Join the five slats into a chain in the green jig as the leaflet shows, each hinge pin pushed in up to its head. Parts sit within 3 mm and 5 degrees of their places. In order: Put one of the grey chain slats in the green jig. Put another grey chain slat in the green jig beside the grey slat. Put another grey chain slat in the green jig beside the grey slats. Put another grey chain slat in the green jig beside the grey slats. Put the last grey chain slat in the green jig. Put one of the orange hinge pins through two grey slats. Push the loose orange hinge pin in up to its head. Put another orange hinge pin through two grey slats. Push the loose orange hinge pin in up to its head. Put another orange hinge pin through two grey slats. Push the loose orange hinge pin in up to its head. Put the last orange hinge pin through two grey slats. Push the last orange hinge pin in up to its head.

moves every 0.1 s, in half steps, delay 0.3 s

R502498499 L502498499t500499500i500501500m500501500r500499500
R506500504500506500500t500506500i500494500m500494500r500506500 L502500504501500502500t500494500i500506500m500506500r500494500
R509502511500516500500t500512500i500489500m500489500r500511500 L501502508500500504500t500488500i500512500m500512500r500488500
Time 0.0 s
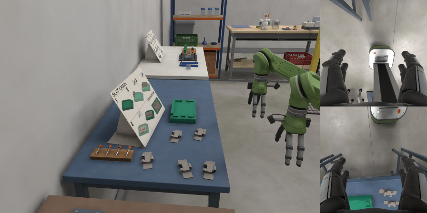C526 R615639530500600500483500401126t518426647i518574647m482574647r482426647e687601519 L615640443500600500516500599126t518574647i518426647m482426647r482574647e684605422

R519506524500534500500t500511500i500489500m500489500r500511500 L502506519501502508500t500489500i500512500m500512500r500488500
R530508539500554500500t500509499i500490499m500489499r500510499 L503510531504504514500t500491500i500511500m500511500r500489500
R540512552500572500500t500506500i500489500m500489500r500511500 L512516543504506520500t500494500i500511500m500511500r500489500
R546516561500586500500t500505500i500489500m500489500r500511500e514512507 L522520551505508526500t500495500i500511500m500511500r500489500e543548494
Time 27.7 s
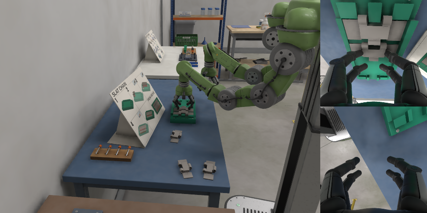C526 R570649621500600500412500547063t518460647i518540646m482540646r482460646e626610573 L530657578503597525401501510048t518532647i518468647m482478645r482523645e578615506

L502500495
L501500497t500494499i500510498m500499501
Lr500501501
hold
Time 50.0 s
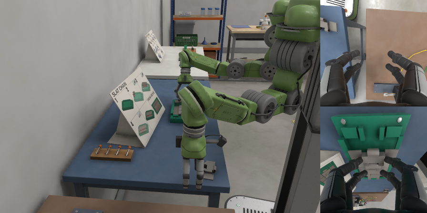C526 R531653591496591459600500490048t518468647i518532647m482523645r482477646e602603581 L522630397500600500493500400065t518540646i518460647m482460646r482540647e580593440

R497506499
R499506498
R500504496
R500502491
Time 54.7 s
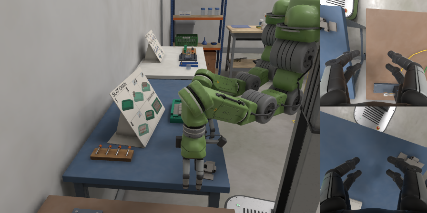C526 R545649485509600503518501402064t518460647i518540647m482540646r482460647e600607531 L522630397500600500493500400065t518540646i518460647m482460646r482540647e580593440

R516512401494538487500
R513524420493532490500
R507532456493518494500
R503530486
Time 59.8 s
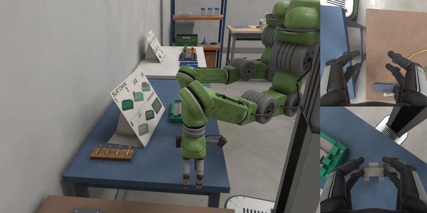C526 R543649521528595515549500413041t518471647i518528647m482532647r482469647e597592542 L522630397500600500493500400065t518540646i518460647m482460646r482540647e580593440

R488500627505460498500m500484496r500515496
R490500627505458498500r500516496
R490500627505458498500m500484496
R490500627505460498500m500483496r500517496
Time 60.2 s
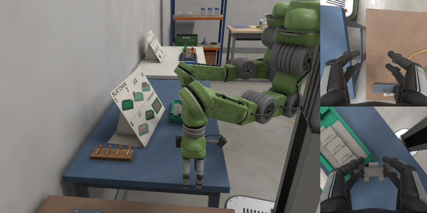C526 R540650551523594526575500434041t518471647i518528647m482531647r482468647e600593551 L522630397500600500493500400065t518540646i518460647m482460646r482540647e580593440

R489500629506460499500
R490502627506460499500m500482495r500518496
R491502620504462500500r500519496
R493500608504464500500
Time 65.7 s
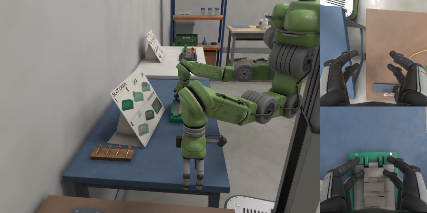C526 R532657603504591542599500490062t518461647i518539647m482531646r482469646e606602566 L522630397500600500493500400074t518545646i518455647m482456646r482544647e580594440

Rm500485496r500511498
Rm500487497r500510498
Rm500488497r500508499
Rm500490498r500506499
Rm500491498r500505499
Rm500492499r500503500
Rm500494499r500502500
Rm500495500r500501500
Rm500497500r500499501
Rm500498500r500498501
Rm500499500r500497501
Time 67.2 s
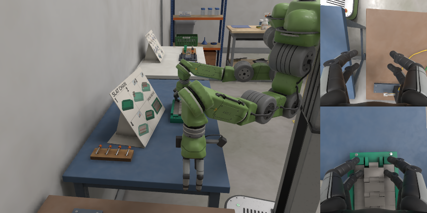C526 R532657603504591542599500490063t518460647i518540647m482533646r482466647e606602566 L522630397500600500493500400074t518545646i518455647m482456646r482544647e580594440

R505474502m500504500 L500500511
R522460516498506501500m500504500r500499500 L496502521
R553456540494516501500 L493506534
R579462561490524502500 L489508550500502500500
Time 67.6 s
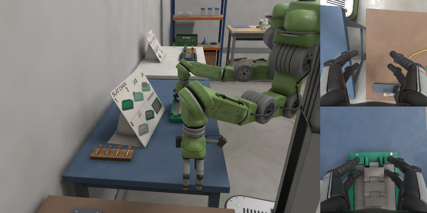C526 R532656603504591542599500490063t518460647i518540647m482536647r482461647e605602566 L522630397500600500493500400074t518545646i518455647m482456646r482544647e580594440

R596472574490530502500 L484510564
R602480580489532500500 L481512572500502500500
R604484579487532501500 L480516574500502500500
R604484579488534503500 L480518574
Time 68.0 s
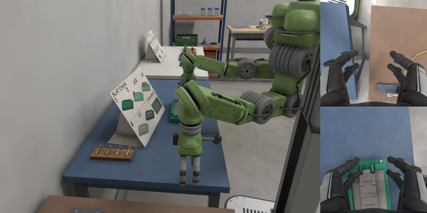C526 R541647611507592538598501480064t518460647i518540647m482539647r482460647e611599568 L520632404500600500493500400074t518545646i518455647m482456646r482544647e580596444

R605482581490534502500 L480516574501502502500
R604482579491532504500 L479516572
R606482578491532504500 L479516572502502499500e495510524
R607482580491534504500 L478514575502502499500e493504525
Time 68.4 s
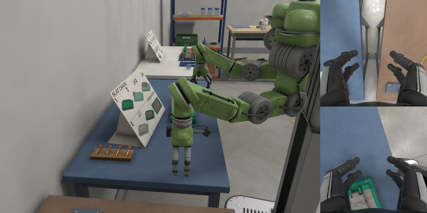C526 R563643627512596527590501457064t518460647i518540647m482540647r482460647e620603573 L515635420500600500492500400074t518545646i518455647m482456646r482544647e580600450

R607482580492534506500e507490521 L478514575501504502500e495504524
R606484578492532506500 L480518574e493508525
R604482579492532508500e510506559 L479516572e491502524
R604482579494534507500 L479514572500502500500e490500522
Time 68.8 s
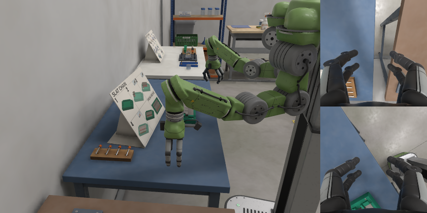C526 R586639644513598517577500437064t518460647i518540647m482540647r482460647e625602578 L510639436500600500490500400074t518545646i518455647m482456646r482544647e579602456

R604482579494534507500 L479514572e486502523
R605480576495532509500 L479514572501502502500e488502523
R607482575496532511500 L480516570
R604480573498530510500e537466569 L483514562503502501500
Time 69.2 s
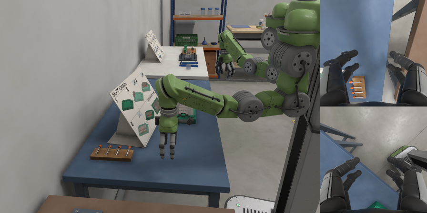C526 R608636661510599507560500420064t518460647i518540647m482540647r482460647e628602590 L505643452501600499488499401074t518545646i518455647m482456646r482544647e578603461

R598480569499530507500e538454562 L486512552e491508510
R579484555501524506500e534458548 L490508537501502502500e487510515
R554490538501516506500e523474533 L494504520e491510508
R530494518502510504500e512490519 L497502508e493506505
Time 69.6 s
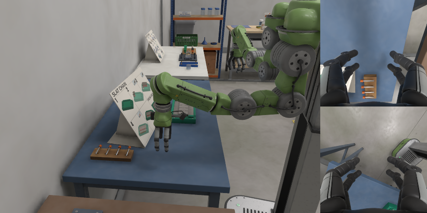C526 R630632678504600501539499408064t518460647i518540647m482540647r482460647e636595605 L500646467500600500487500401074t518545646i518455647m482456646r482544647e574604466

R511496506 L498500501e496502502
Le498500501
L501500497
R501498497
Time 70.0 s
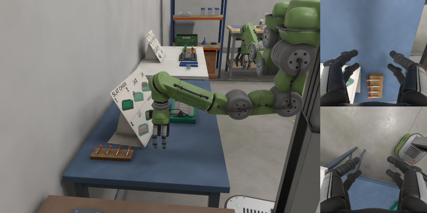C526 R642630687499600499526499403064t518460647i518540647m482540647r482460647e641588613 L498647474500600499486499401074t518545646i518455647m482456646r482544647e572605468

hold
hold
hold
hold
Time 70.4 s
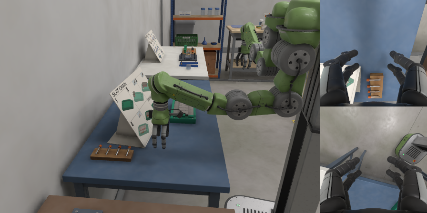C526 R643630687499600500526500403064t518460647i518540647m482540647r482460647e641588613 L498648474500600500486500401074t518545646i518455647m482456646r482544647e572605468

R500496496 L501500493
R499496494 L501502493
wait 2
L501498497
hold
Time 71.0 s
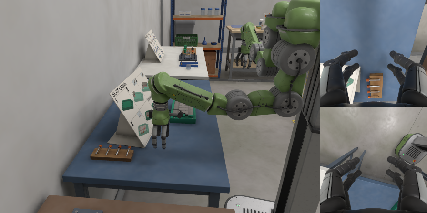C526 R642630687499600500526500403064t518460647i518540647m482540647r482460647e641588613 L498648473500600500486500401074t518545646i518455647m482456646r482544647e573605468

B502501500
B510503502
B521506503
B531510505
B540513506
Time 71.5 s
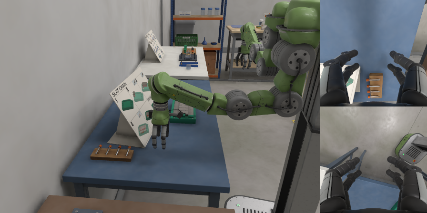C526 R642630687499600500526500403064t518460647i518540647m482540647r482460647e641588613 L498647473500600500486500401074t518545646i518455647m482456646r482544647e572605468

B547515508
B551516508
B551516508
L504498498 B548515508
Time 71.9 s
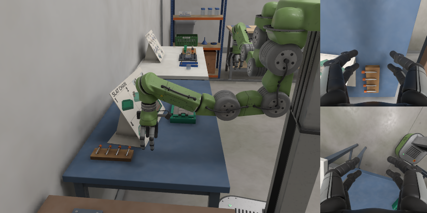C526 R627630686499600500527500404064t518460647i518540647m482540647r482460647e626588612 L486647470499600500488500401074t518545646i518455647m482456646r482544647e560605467

B543513507
B536511506
B527508504
B516505503
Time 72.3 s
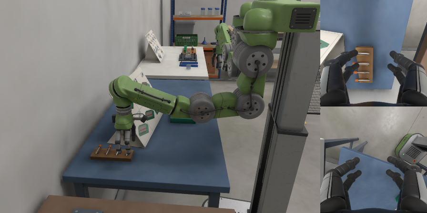C526 R595630685500600500530500405064t518460647i518540647m482540647r482460647e601588611 L460648465500600500490500400074t518545646i518455647m482456646r482544647e538605464

hold
hold
hold
hold
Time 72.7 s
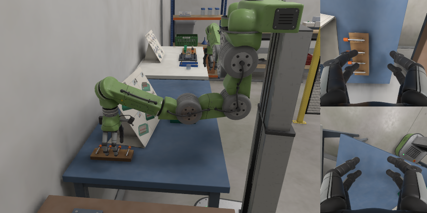C526 R583630684500600500531500405064t518460647i518540647m482540647r482460647e587588610 L450648462500600500491500400074t518545646i518455647m482456646r482544647e526605462

hold
hold
hold
hold
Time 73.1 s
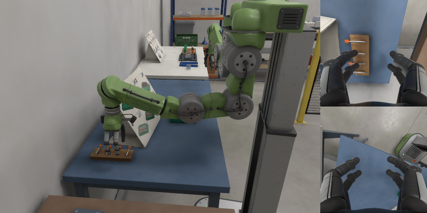C526 R585630684499600500531500405064t518460647i518540647m482540647r482460647e587588610 L452647463499600500491500400074t518545646i518455647m482456646r482544647e526605462

hold
hold
L500504511
L496512526
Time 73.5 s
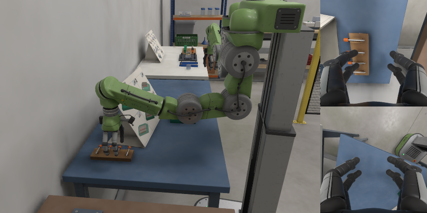C526 R583630684500600500531500405064t518460647i518540647m482540647r482460647e587588610 L451648462500600500491500400074t518545646i518455647m482456646r482544647e526605462

L493522544
L494528555500502500500
L497530543
L501524523
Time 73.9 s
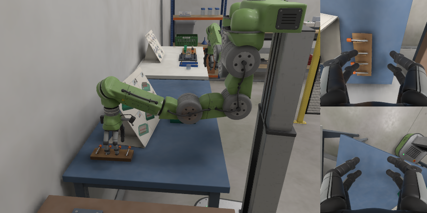C526 R584630684500600500531500405064t518460647i518540647m482540647r482460647e587588610 L451650467500600500492500400074t518545646i518455647m482456646r482544647e525606463

L503514507
L503506501
hold
hold
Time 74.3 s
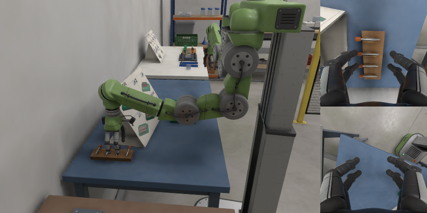C526 R584630684500600500531500405064t518460647i518540647m482540647r482460647e587588610 L450656475500600499491499400074t518545646i518455647m482456646r482544647e524609466

hold
L502514499
L501532497
L499542498
L500542496
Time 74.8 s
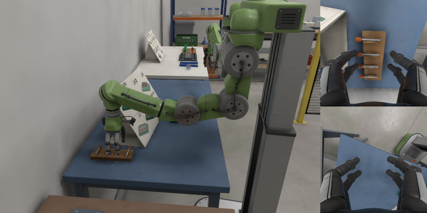C526 R584630684500600500531500405064t518460647i518540647m482540647r482460647e587588610 L450656475500600500491500400074t518545646i518455647m482456646r482544647e524610466

L500530491
L499516483
L499506478
L500500476
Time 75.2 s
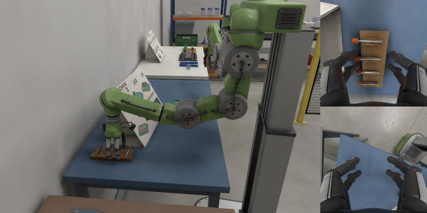C526 R584630684500600500531500405064t518460647i518540647m482540647r482460647e587588610 L449664475500600500491500400074t518545646i518455647m482456646r482544647e525614466

L500498474
L500500474
L500500474
L501500478
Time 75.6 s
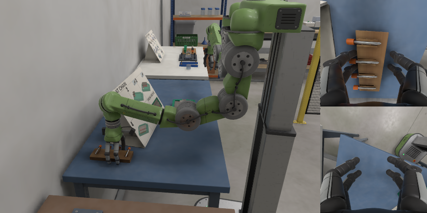C526 R584630684500600500531500405064t518460647i518540647m482540647r482460647e587588610 L449666471500600500491500400075t518545646i518454647m482454646r482544647e525615465

L500498485m500503501
L500492489
L501472493
L501450497m500504500
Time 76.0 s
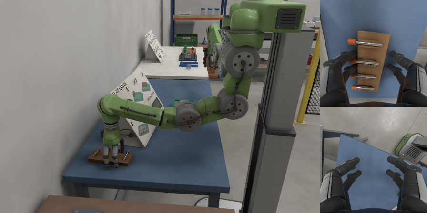C526 R584630684500600500531500405064t518460647i518540647m482540647r482460647e587588610 L449667467500600500491500400075t518545646i518455647m482453646r482544647e525615463

L502448499
L502460499502500499500m500500499
L502478499
Lm500498500
